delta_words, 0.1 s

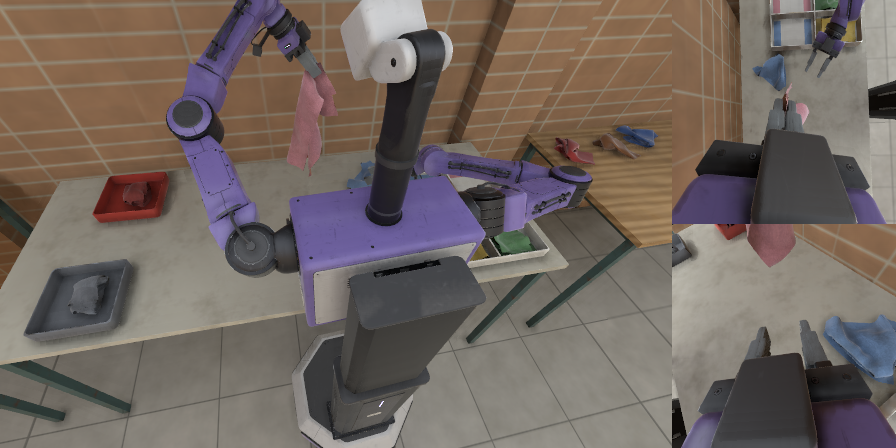R 137 675 794, -81 53 27, 31 0 95, 44. L -45 372 871, 58 81 12, 1 14 -99, 6. Base. Camera 1667, 2 76 65, 100 -3 0

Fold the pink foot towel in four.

R right 0 L right 0 tipaway 0 close 4 B500500500
